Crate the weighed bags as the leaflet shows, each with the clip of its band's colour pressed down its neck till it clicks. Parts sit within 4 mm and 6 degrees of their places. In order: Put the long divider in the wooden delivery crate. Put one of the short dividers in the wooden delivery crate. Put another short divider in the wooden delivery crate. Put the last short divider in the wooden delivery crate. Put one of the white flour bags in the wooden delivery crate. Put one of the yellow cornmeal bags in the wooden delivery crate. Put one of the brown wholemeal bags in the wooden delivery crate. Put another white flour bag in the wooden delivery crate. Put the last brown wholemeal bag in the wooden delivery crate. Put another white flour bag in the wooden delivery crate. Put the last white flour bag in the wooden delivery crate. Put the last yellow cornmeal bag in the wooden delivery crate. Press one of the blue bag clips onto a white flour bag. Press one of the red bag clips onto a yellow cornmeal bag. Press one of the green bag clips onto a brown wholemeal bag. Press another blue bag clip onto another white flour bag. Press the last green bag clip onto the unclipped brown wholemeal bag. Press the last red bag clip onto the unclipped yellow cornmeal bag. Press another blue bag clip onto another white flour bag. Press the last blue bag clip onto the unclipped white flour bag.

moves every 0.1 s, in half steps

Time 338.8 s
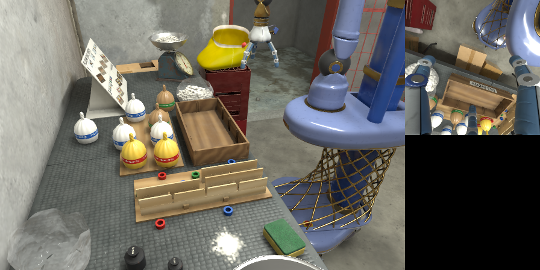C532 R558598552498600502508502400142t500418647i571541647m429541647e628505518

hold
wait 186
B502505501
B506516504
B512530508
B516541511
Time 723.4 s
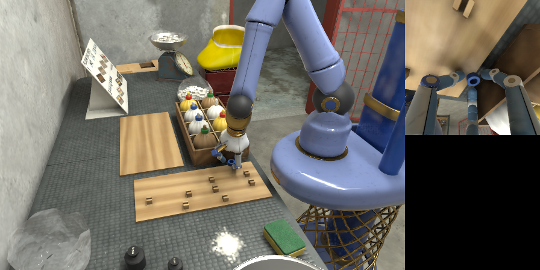C532 R526653446499597523478477595037t500475645i524514647m476514647e553518457

Rt500500502i497498500m503498500
Rt500502501i495497500m505497500
Rt500503501
Rt500503501i495497500m505497500
Rt500503501i495497500m505497500
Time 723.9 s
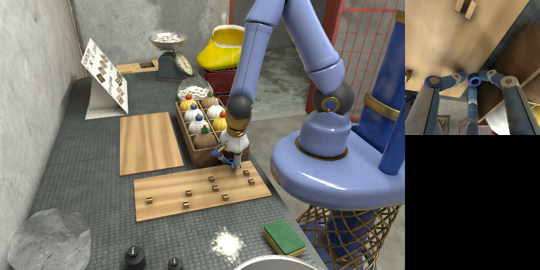C532 R526653446499597523478477595027t500480646i519511647m481511647e553518457

Rt500503501i497499500m501499500
Rt500503500i499500499
Rt500504500m500500499
Rt500504500
Rt500503501
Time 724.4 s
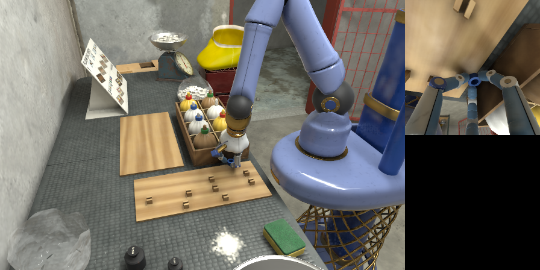C532 R526654446499597524478477595023t500485646i519510647m481511647e553519457

Rt500500499i496498499m504498499
Rt500504498i490494496m510494496
Rt500508495i485491492m516491492
Rt500510495i484491492m516491492
Ri485492492m515492492
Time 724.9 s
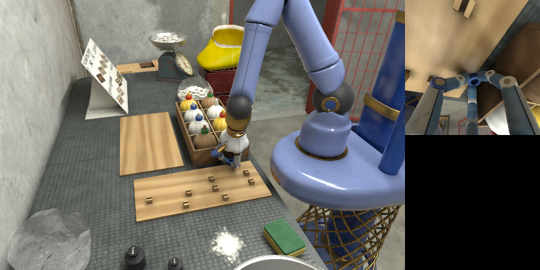C532 R526654446499597524478477595020t500486645i518509646m483509646e552519457

Ri485493493m515493493
hold
hold
hold
hold
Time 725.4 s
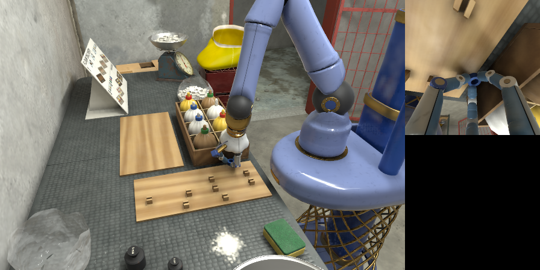C532 R526654446499597524478477595019t500486645i518509646m483509646e552519457

hold
hold
hold
R498500494
R496498485
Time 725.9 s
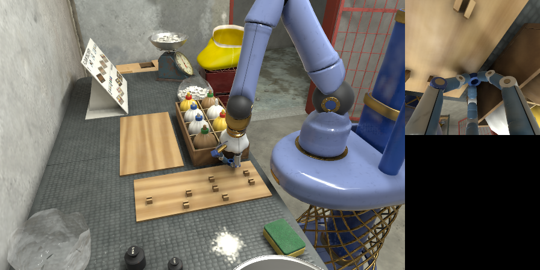C532 R526654446499597524478477595019t500486645i518509646m483509646e552519457

R491498474
R490500467e483508496
R490502467m511493494
R491502474t500507497i488495494m509491495
Rt500507497i487496494m511489493
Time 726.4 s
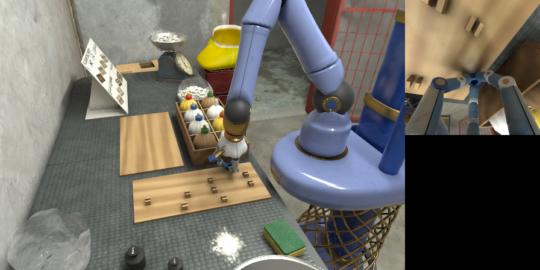C532 R524653439499597524478476595015t500489644i516507645m485512646e549520455

R498504494m511488493
hold
Rm510487493
Ri487497494
Rm510486493
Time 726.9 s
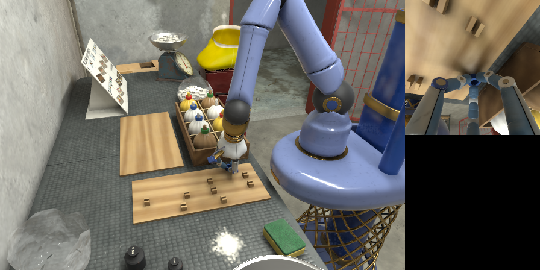C532 R524653438500597525478476595015t500489645i515507645m485512646e549520455

hold
hold
hold
Ri487497494m510485492
hold
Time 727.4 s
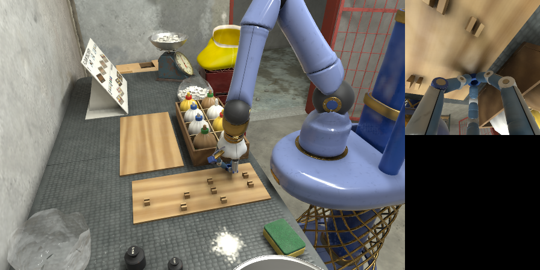C532 R524653438500597525478476595015t500489645i515508645m485511646e549520455

hold
Ri487498494m509484492
hold
hold
hold
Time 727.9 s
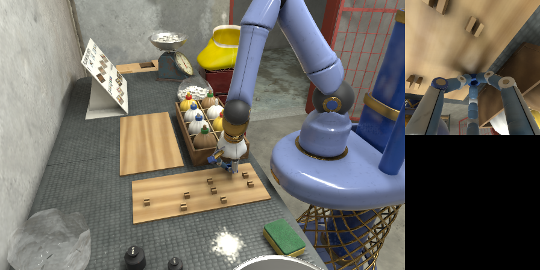C532 R523653438499597525478476595015t500489645i514508645m484511646e549520455

hold
R502504499
Ri489497496
hold
hold
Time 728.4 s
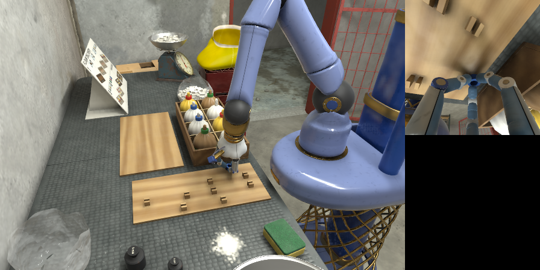C532 R524653438499597525478476595015t500489645i514509645m483510646e549520455

hold
hold
hold
hold
hold
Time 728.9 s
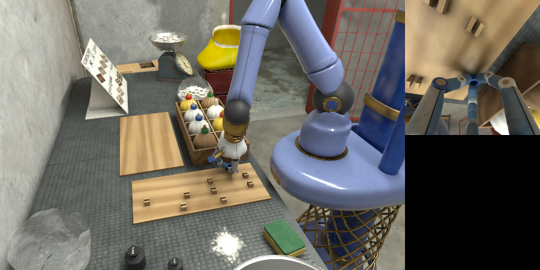C532 R524653438499597524478476595016t500489645i514509645m483510646e549520455

Rt500507496i490498496
hold
hold
hold
hold
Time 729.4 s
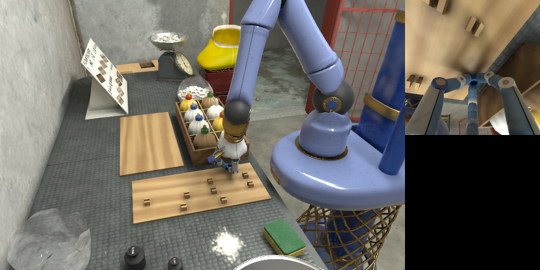C532 R524653438499597524478476595016t500489644i514509645m483510646e549520455

hold
hold
hold
hold
Ri491498496m511484492
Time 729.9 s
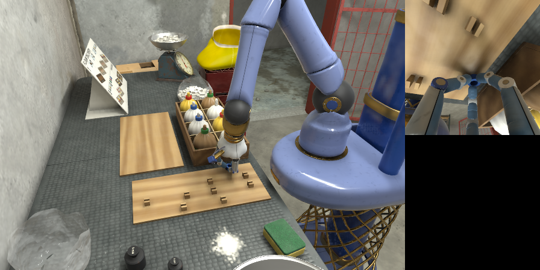C532 R524653438499597525478476595016t500489644i514509645m483510646e549520455

hold
hold
hold
hold
hold
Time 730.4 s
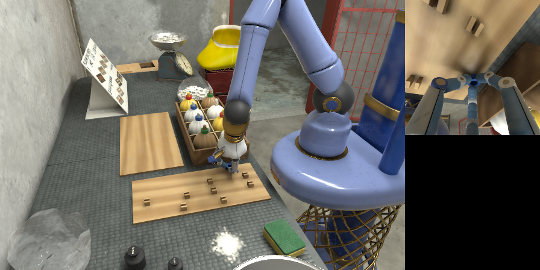C532 R524653438499597525478476595016t500489644i514509645m483510646e549520455

hold
Rt499507496i492498497m511485492
hold
hold
hold
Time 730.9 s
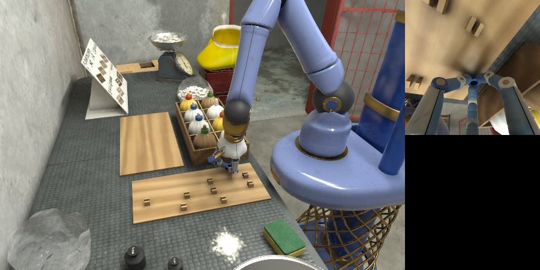C532 R524653438499597525478476595016t500489644i514509645m483510646e549520455

hold
hold
hold
hold
hold
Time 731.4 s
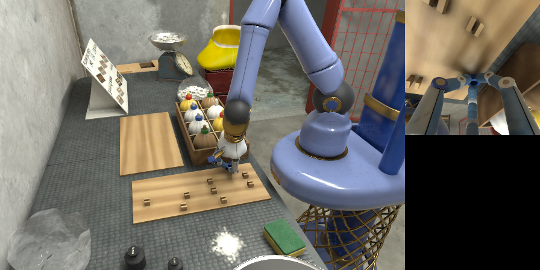C532 R524653438499597525478476595016t500489644i514509645m483510646e549520455

hold
hold
Rt499507496i493498497m512485492
hold
hold
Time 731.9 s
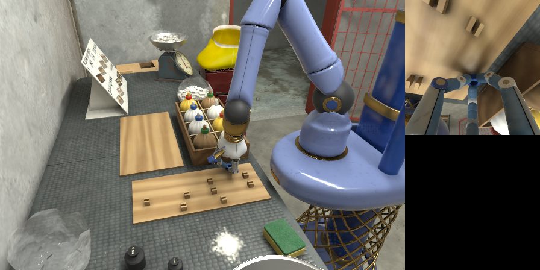C532 R524653438499597525478476595016t500489644i514509645m483510646e549520455

hold
hold
hold
hold
hold
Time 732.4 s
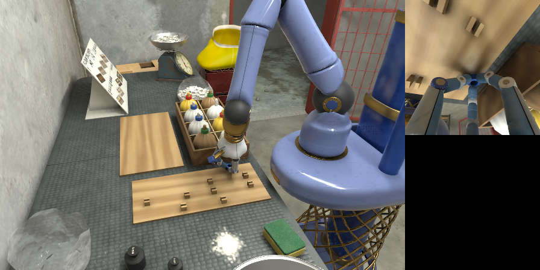C532 R524653438499597525478476595016t500489644i514509645m483510646e549520455

hold
hold
hold
hold
hold
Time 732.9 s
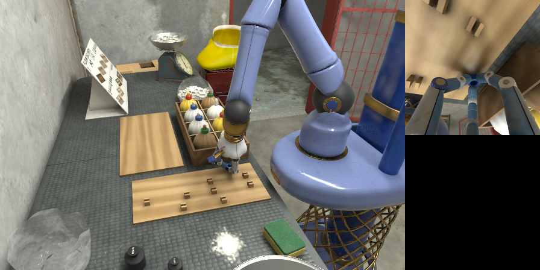C532 R524653438499597525478476595016t500489644i514509645m483510646e549520455

hold
hold
hold
hold
hold
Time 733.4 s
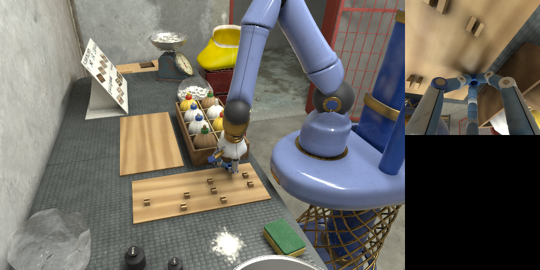C532 R524653438499597525478476595016t500489644i514509645m483510646e549520455

Rt499507497i494498498
hold
hold
Rt499507496
hold
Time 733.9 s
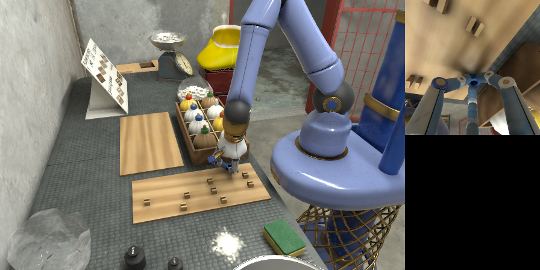C532 R524653438499597525478476595016t500489644i514509645m483510646e549520455

hold
hold
hold
hold
hold
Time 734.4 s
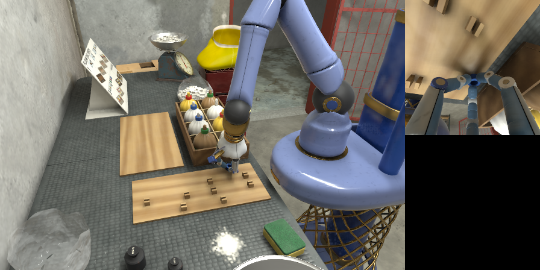C532 R524653438499597525478476595016t500489644i514509645m483510646e549520455

hold
hold
hold
hold
hold
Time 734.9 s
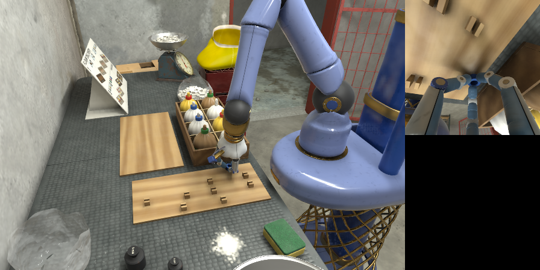C532 R524653438499597525478476595016t500489644i514509645m483510646e549520455

hold
hold
hold
hold
hold
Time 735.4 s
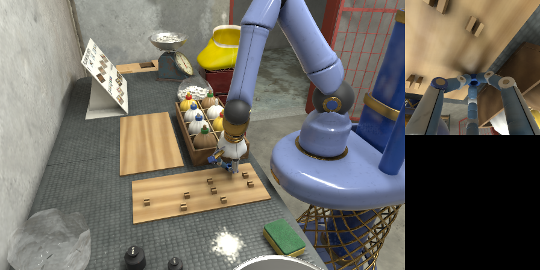C532 R524653438499597525478476595016t500489644i514509645m483510646e549520455

hold
hold
hold
hold
hold
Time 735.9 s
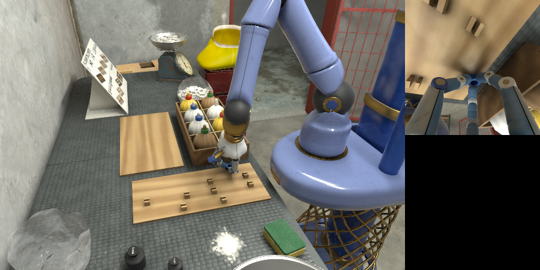C532 R524653438499597525478476595016t500489644i514509645m483510646e549520455

hold
hold
hold
Rt499506497i494499498m511490493
R500502500t500502499i498500499m504495498
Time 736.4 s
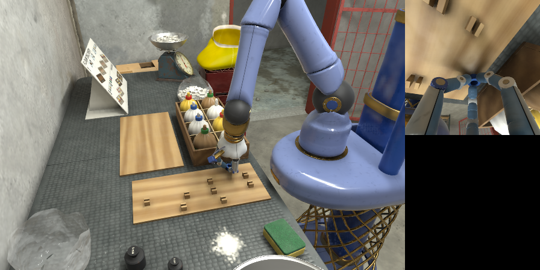C532 R524653438499597524478476595016t500489644i514509645m483510646e549520455

Rt500499500i501500500m499500500
R500500500497500500500t500499500i501501500m499500500
R500498506485500497500t500498500i502501500m498501500
R499496511471500496500t500497500i502501500m497501500
R500494516463500497500t500493500i505503500m494503500
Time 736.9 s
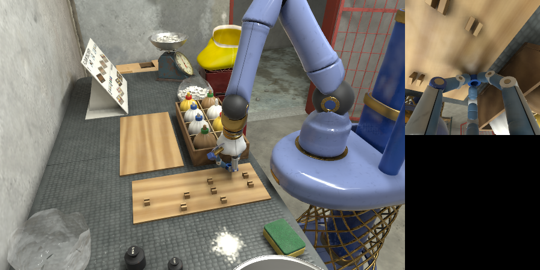C532 R524652439501599514478487597020t500486644i516510645m482511646e552519460

R499492514466500497500t500487502i509505501m491505501
R498496510479500500500t500487502i507504501m493504501
Ri505503501m497501501
hold
Rt500498500
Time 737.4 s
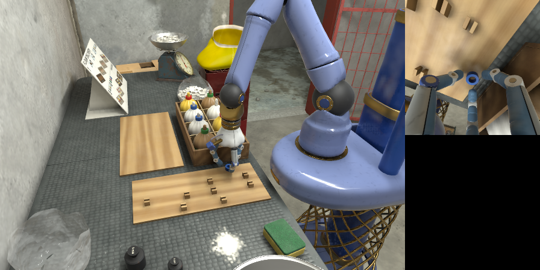C532 R523651440502600498478502597041t500472646i524514646m474515647e558520469

Ri501501500
hold
hold
hold
hold
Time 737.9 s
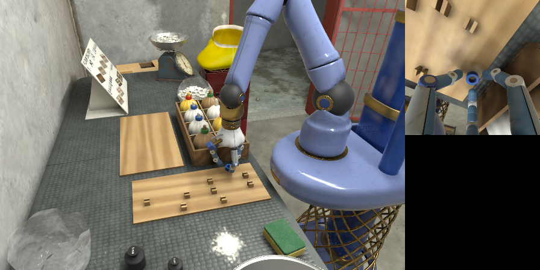C532 R523651440502600498478502597043t500471646i525515646m475514647e558520469

hold
hold
R503506500t500501500i499499500m502499500
R503514500499500498500t500504500i497498500m505497500
R503516500
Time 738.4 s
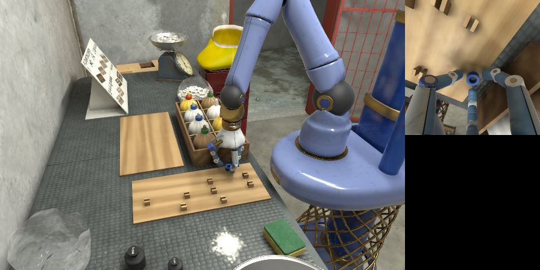C532 R524652440502600498477503597040t500472646i524514646m476514647e556520470

R501510502t500504500i497498500m505497499
R500504500t500504500i497498500m505497499
R500502500t500504500i497498500m505498500
Rt500504500i497498500m504498500
Rt500504500i497498500m503498500
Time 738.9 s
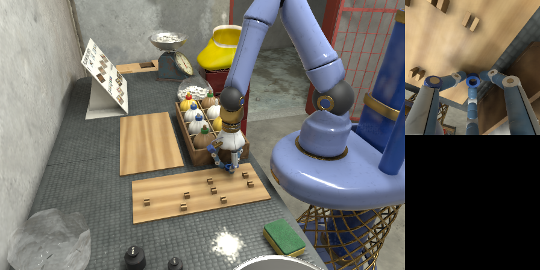C532 R524654440502600498478503597027t500478646i520512646m483510646e555521470

Rt500504500i497498500m504498500
Rt500504500i497498500m504498500
Rt500501500i499499500m501499500
R500500500t500505498i493496497m506496497
R500492500t500509495i488493494m512493493e511498507
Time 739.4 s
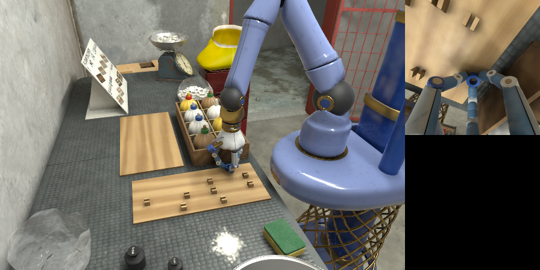C532 R524654440502600498478503597023t500481647i519511647m485509647e555521470

R500478500t500511494i485492492m515491491e522492508
R500460503i487492493m514492492e539482503
R501446507e552474500
R500428516t500510496e571468498
R498416528e586466493
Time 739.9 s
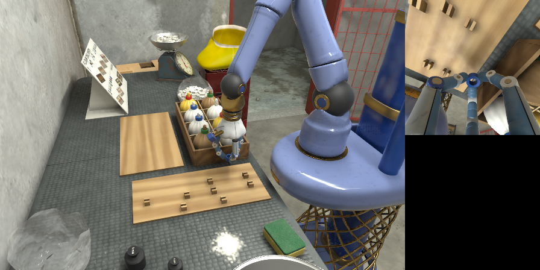C532 R524642442502600498478503597021t500482646i518510646m485508646e567515470

R496410548e589470491
R492412565e582478491
R490422581e567488501
R489434593e553498516
R487444600e537506529
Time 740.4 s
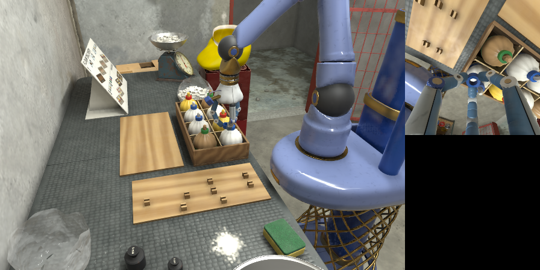C532 R522620459502600497478503597021t500482646i518510646m485508646e587511469

R487456603e524512538
R485468607e513518544
R486476611e507522549
R488484612i487494494e503526553
R489492617e499530558
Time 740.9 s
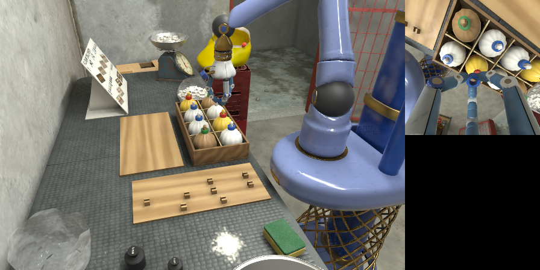C532 R519612487502600497478504597021t500482646i518510646m485508646e591516481

R489502617e494536558
R488512610e490538556
R488522588e489536549
R491532567e488532539
R497536539e491522526
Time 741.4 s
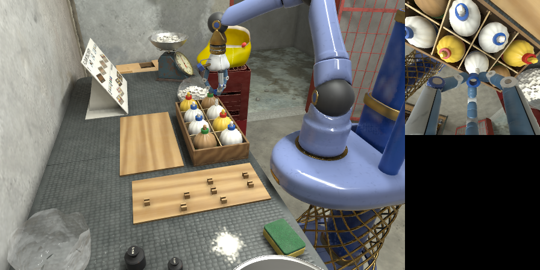C532 R516616512503600496478504597021t500482646i517511646m485508646e589526496

R500534518e496514517
R501520507
Ri487492494m515494493
R500500500501500502500
hold
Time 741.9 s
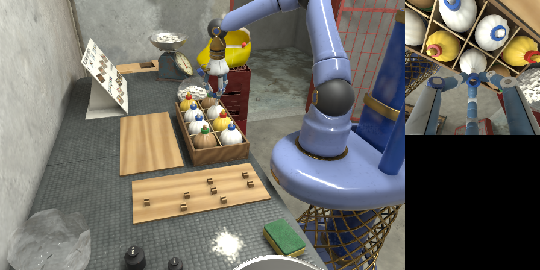C532 R516621515502600497478503597021t500482646i518511646m485508646e588528498

hold
hold
hold
hold
hold
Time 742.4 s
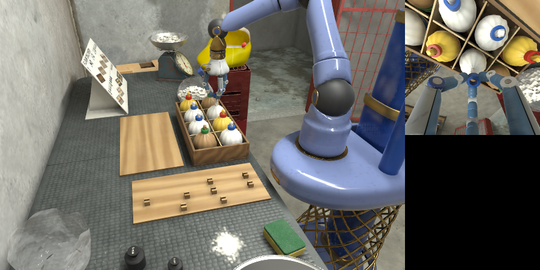C532 R516621515502600498478503597021t500482646i518510646m486508646e588528498

R500502500500500503500
R502506499498500504500
R502512499498500504500
R500518500
R500522500
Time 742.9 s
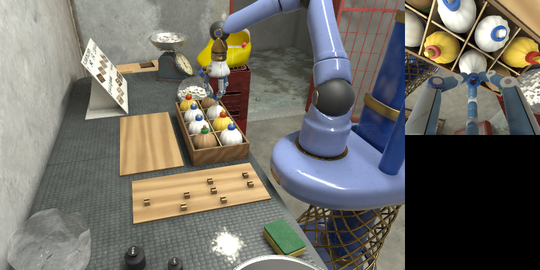C532 R516623515499600497478503597021t500482646i518510646m486508646e589528499

R500524497
R502526499
R500528500
R500524500
R500520500
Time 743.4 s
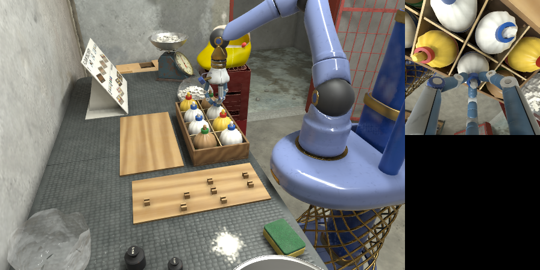C532 R516630515500600497478503597021t500483646i518510646m486509646e587530501

R500514500
R500512500
R500506500
R500498500e504504502
R499494498e504502502
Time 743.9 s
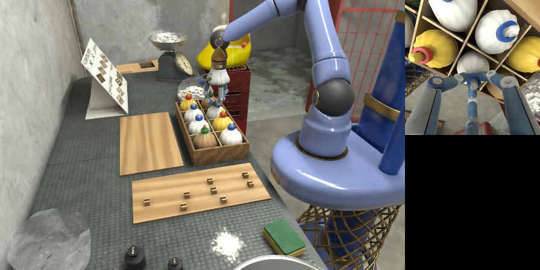C532 R516630515499600497478503597020t500483646i518510646m486508646e587531501

R499490498t500509496i485493493m514494493e503498500
hold
R500494500
hold
hold
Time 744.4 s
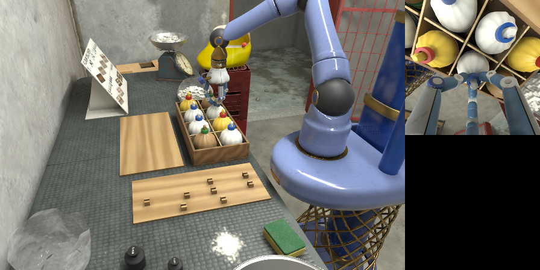C532 R516629515499600497478503597021t500483646i518511646m486509646e588530501

hold
hold
hold
hold
hold
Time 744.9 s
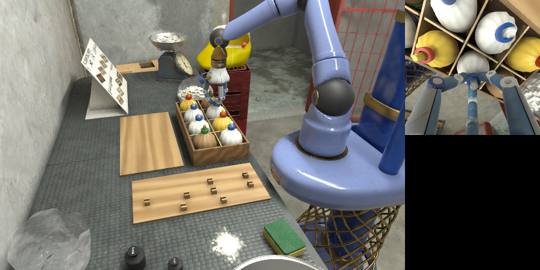C532 R516629515499600497478503597021t500483646i518511646m486509646e588530501

hold
hold
hold
R501500502
R501502502
